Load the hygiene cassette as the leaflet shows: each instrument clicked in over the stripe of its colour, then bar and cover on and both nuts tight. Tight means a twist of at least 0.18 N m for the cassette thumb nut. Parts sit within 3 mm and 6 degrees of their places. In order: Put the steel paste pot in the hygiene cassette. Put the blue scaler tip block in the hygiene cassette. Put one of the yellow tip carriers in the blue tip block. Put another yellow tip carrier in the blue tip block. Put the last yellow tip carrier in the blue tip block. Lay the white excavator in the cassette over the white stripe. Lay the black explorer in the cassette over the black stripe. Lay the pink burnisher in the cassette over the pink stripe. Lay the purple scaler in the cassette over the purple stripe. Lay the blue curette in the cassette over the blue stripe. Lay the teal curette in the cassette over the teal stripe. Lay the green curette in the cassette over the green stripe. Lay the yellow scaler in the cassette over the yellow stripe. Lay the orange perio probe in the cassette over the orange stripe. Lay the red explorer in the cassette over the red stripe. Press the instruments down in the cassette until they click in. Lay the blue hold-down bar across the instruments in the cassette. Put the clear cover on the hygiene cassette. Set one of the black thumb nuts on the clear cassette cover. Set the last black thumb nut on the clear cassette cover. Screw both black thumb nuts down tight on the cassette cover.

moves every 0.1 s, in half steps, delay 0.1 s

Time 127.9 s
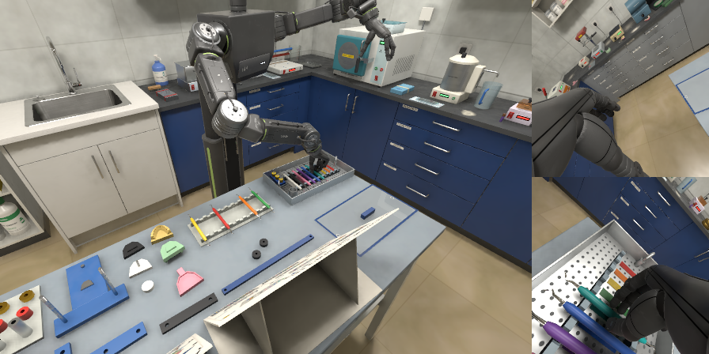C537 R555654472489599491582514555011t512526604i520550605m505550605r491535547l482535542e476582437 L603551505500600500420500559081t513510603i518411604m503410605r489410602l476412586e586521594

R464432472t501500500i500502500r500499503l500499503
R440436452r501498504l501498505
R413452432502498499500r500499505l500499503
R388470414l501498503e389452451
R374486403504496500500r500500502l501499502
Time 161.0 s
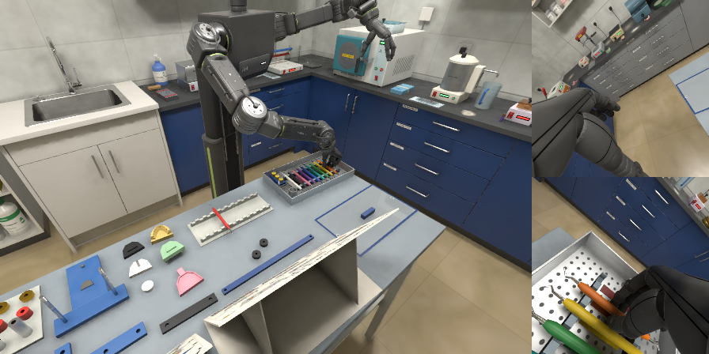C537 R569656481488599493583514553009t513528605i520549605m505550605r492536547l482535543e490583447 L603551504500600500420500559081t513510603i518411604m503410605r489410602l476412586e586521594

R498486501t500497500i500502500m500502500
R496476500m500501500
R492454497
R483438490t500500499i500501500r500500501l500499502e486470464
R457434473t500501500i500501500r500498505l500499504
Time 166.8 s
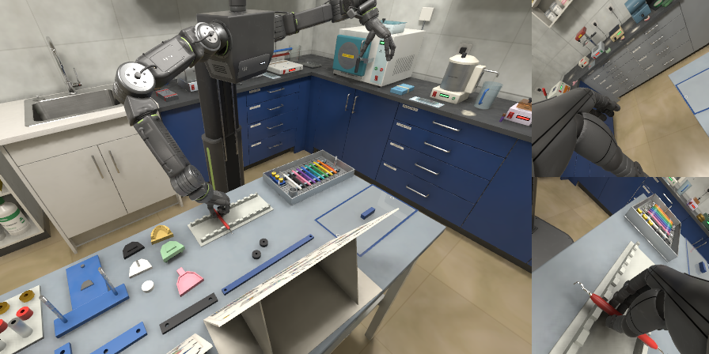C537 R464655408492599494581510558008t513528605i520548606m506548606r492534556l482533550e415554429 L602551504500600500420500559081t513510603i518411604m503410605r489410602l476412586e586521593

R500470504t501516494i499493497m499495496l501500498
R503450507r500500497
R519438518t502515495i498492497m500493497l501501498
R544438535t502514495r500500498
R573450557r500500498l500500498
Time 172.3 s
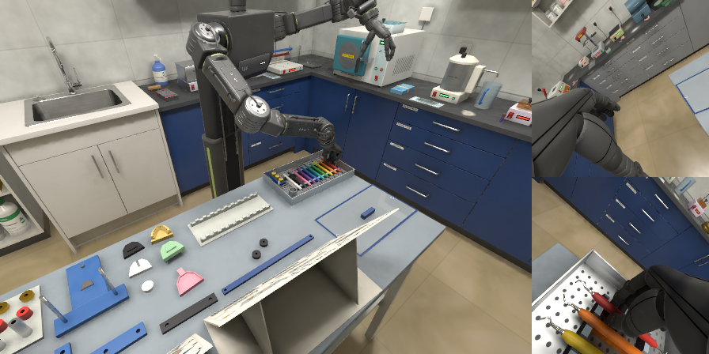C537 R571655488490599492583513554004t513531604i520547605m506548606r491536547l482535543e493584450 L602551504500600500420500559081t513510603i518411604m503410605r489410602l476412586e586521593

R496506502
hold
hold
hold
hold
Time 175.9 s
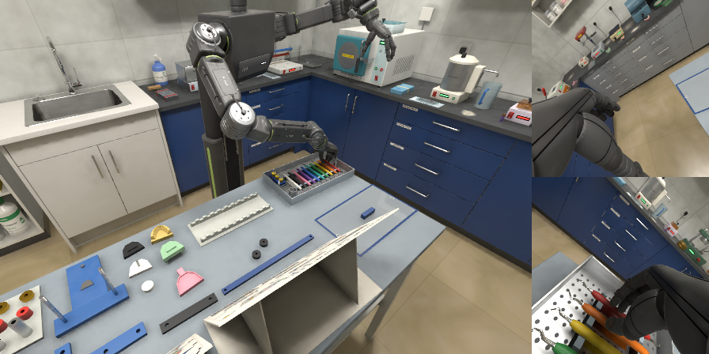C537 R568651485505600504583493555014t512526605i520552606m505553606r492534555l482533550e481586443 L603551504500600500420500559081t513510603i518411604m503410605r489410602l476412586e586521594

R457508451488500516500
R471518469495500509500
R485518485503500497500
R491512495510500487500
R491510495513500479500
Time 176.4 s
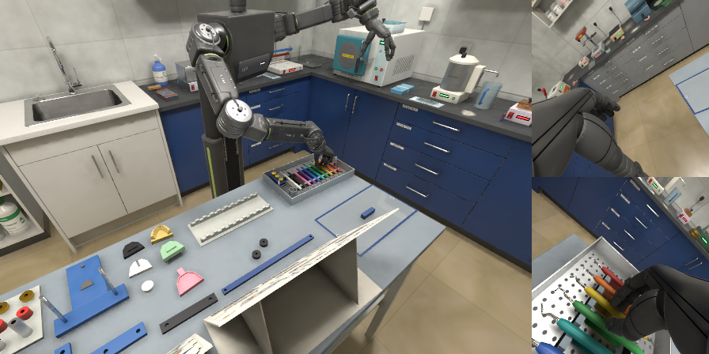C537 R561652478498600499583503555014t512526604i520552606m505553605r492534555l482533550e478583439 L602551505500600500420500559081t513510603i518411604m503410605r489410602l476412586e586521594

R491508495516500477500m500499500
R492498497
R493490499506500493500
R490486493497500503500
R480486485490500513500
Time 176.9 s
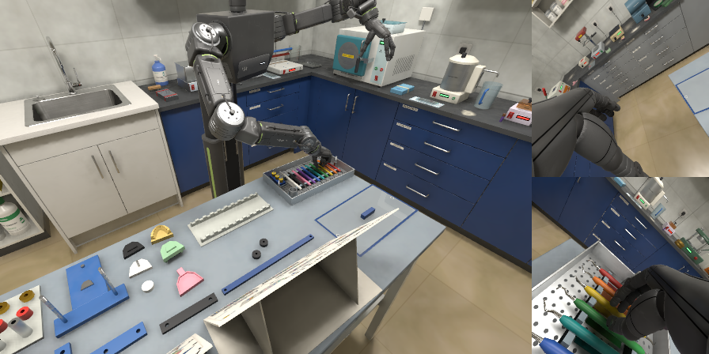C537 R560652477508600505583491555012t512527604i520552606m505553605r492534555l482533550e473584438 L602551504500600500420500559081t513510603i518411604m503410605r489410602l476412586e586521593

R461490467487500519500
R446498452486500522500
R451510458
R468520473
R484518488503500497500
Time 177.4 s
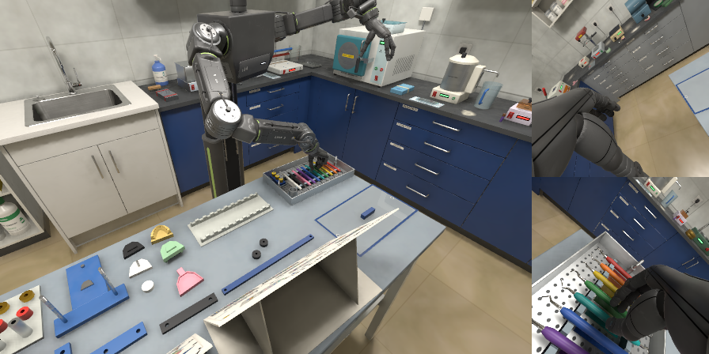C537 R554651471497600498583503555014t512526604i520552606m505552605r492534555l482533550e471581434 L602551505500600500420500559081t513510603i518411604m503410605r489410602l476412586e586521594

R493512494510500487500
R491510495513500479500
R491508495514500478500
R494498496
R496490495506500493500
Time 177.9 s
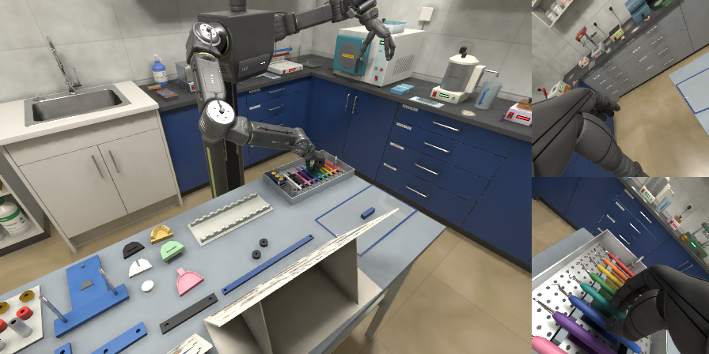C537 R552652470505600503583494555014t512526604i520552606m505553605r492534555l482533550e466582434 L602551505500600500420500559081t513510603i518411604m503410605r489410602l476412586e586521594

R490486493497500503500
R480484489490500513500
R456490476487500519500
R439500466486500522500e480472480
R447512469
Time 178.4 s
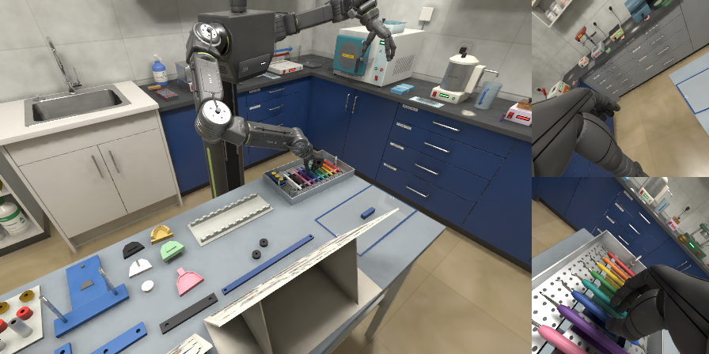C537 R549650467503600502583497555014t512526604i520552606m505552605r492534555l482533550e464580432 L603551504500600500420500559081t513510603i518411604m503410605r489410602l476412586e586521594

R466520478
R484518489503500497500
R491512495510500487500
R489510496513500481500
R491508495516500477500
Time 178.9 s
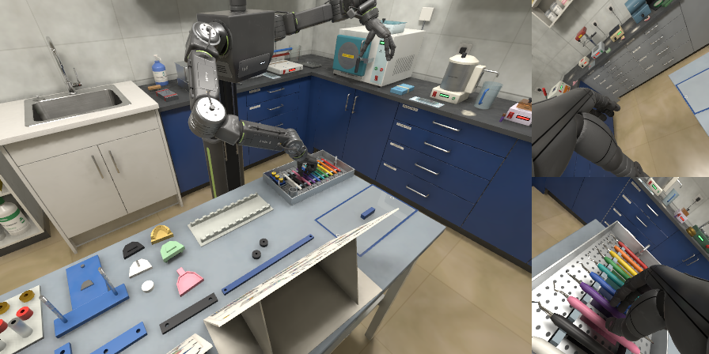C537 R543652463499600499583501556013t512526604i520552606m505553605r492534555l482533550e460578430 L602551505500600500420500559081t513510603i518411604m503410605r489410602l476412586e586521594

R494500496
R496492495505500491500
R491488495497500503500
R480488489490500513500t500497501
R456492476487500519500t500499500
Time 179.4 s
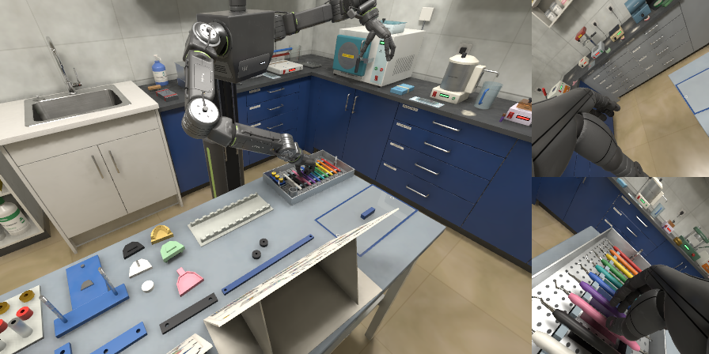C537 R542651462506600505583492556013t512526604i520552606m505552605r492534555l482533550e455577429 L603551504500600500420500559081t513510603i518411604m503410605r489410602l476412586e586521594

R440498463486500522500
R447510469488500516500
R467518480493500510500
R483518492503500497500
R491512495510500487500
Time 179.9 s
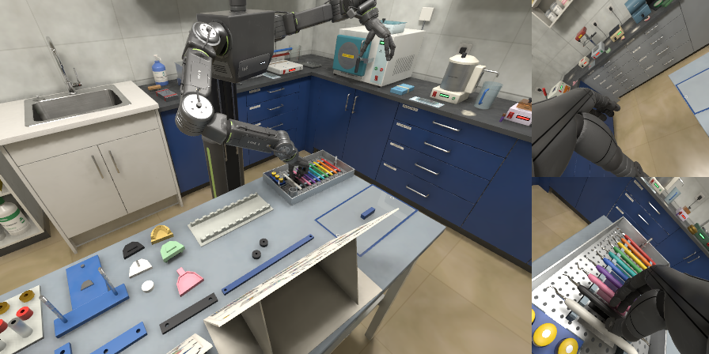C537 R533652457496600497583505556014t513526604i520552606m505552605r492534555l482533550e452575428 L602551504500600500420500559081t513510603i518411604m503410605r489410602l476412586e586521594

R489510496514500478500
R489508496515500476500
R492500497t500500501
R497492497505502491500t501499501e489494496
R500490500e499490494
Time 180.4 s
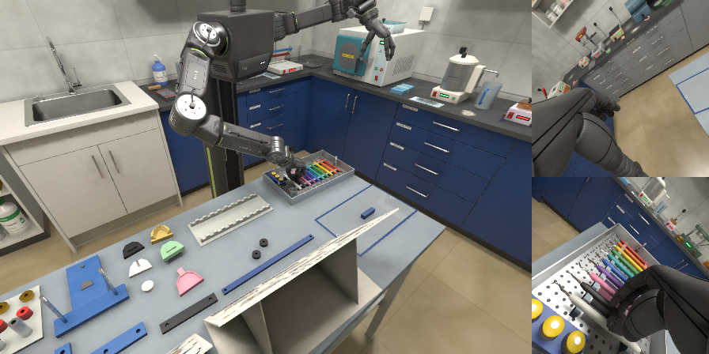C537 R532652456507600505583491556011t512528603i520552606m505552605r492534555l482533550e447575428 L602551505500600500420500559081t513510603i518411604m503410605r489410602l476412586e586521594

R502490504
hold
R497494503
hold
hold
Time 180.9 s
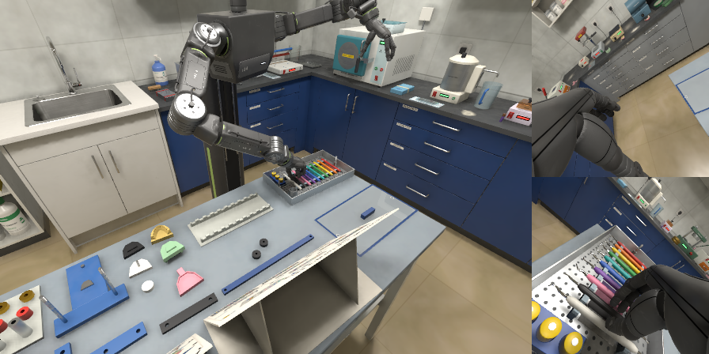C537 R532651456508600505583490555013t513526605i520552606m505552605r492534555l482533550e447574427 L603551504500600500420500559081t513510603i518411604m503410605r489410602l476412586e586521594

hold
hold
R500500504
hold
R500500504
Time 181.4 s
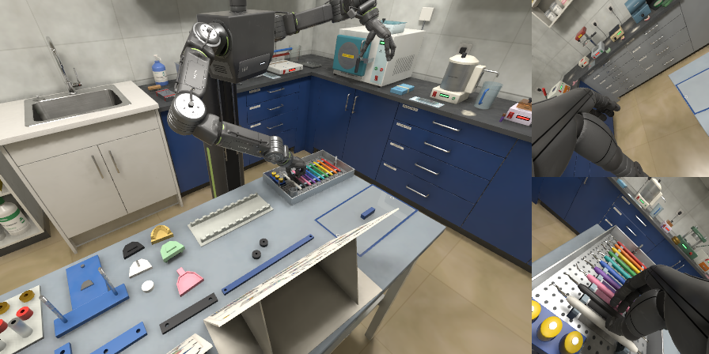C537 R532651456508600505583490555013t513526605i520552606m505552605r492534555l482533550e447574427 L603551504500600500420500559081t513510603i518411604m503410605r489410602l476412586e586521594

hold
R501498502
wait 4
Li501500500r500507501l500501501
Lm501500500r500532497l501517506
Li502500500m502500500r501553476l505544499
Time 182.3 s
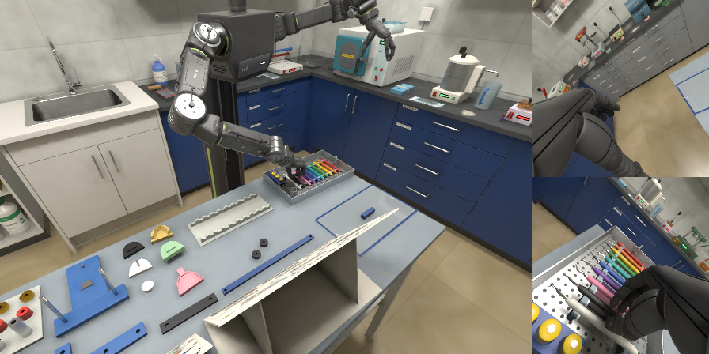C537 R533651457508600505583490555013t513526605i520552606m505552605r492534555l482533550e447574427 L602551504500600500420500559081t513510603i518411604m503410605r489411602l476412586e586521594

Lr502546460l506552476
Lr501523459l504535460
Lr501504476l501511469
Ll500500484
Lr500499497l500500496
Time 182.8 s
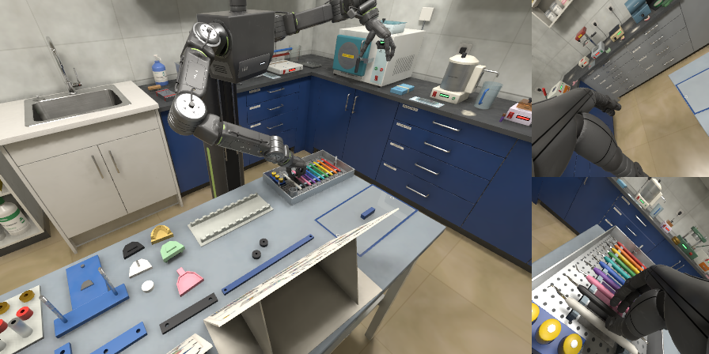C537 R533651456508600505583490555013t513526605i520552606m505552605r492534555l482533550e447574427 L602551504500600500420500559081t513511603i520411604m505410605r491467559l482468555e586521594

R498492501 L498506501t500495501i500508501m500506500r500500499l501500497
R498478501 L499520498500498500500t500489501i500514501m500511500r500500499e499494498
R493452494500506500500 L500550491500496500500t500488501i500514500m500512500e499492494
R482422484501514502500 L502584484500494500500t500488500i500511500m500512500e498482486
R468396466500528504500 L503614477500492500500t500488500i500512500m500512500e503496472
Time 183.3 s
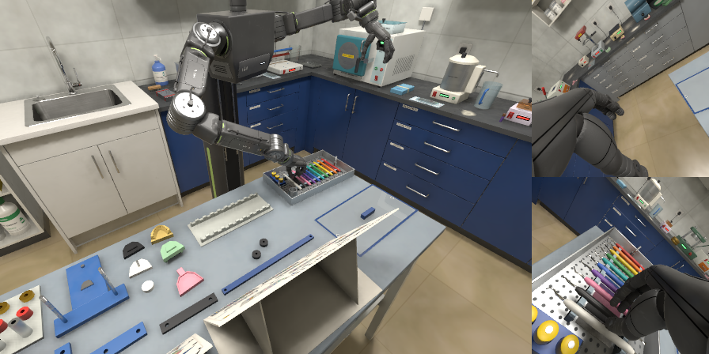C537 R532648456508600505583490555013t513526605i520552606m505552605r492534555l482533550e446573427 L603554504500600500419500559066t513501605i520424605m505420605r492466556l482467550e586521593

R451378443498542505500 L507636475500490500500t500488500i500513500m500512500e509516461
R436372425498556505500 L508648473499488498500t500487500i500510500m500512500e515540454
R427370414499564507500 L509654470499488498500m500505500e516556443
R422372408500568509500 L506658469499488498500t500497500m500505500e515568441
R423372405500570509500 L507656471498488501500m500501500
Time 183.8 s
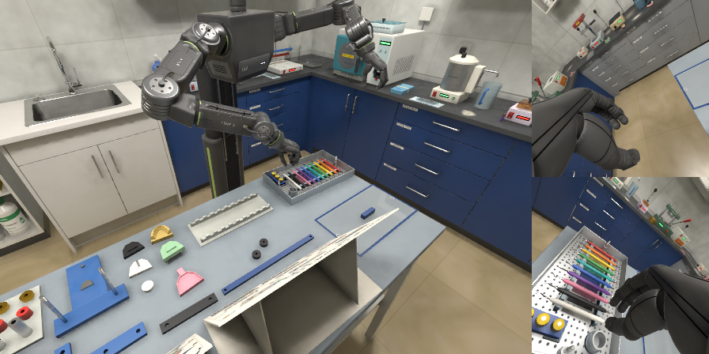C537 R522624443506600502597494525013t513526605i520552606m505552605r492534555l482533550e426555424 L604582498500600501415499553031t513483605i520440605m505437605r492466555l482467550e589526584

R421380401500566509500 L508654473497488499500t500492499i500505499m500506499r500500499l500500499
R420394400499558507500 L510652474497488499500t500498500i501500500m500502500r500501500l499500500
R426418408501546506500 L509654472499488498500t500492498i500503499m500504499r500500499l500500499
R440442424500532504500 L510656469499488498500t500502500i500498500m500499500r500500501l500500501
R459466446 L512648464499490498500
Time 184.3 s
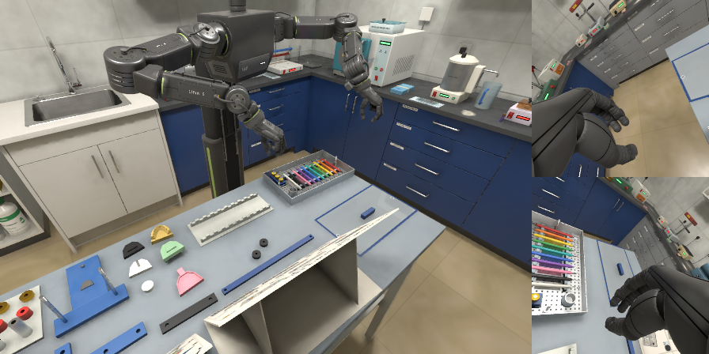C537 R508605426502600500599498489013t513526605i520552606m505552605r492534555l482533550e412542429 L606609492499600500411499546024t513478604i520442605m505442605r492467555l482467550e589539575

R475482469501510502500 L514630457499490498500e477582423
L515600454e475564428
L514566457497494499500e477544438
L512536468
L507516482
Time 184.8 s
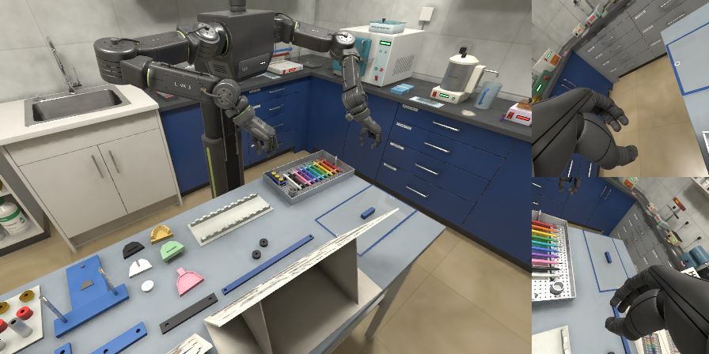C537 R503601419500600501598500480013t513526605i520552606m505552605r492534555l482533550e408539431 L609633484499600501409499541027t513480604i520441605m505441605r492466556l482467551e586554561

R500498504
hold
hold
hold
hold
hold
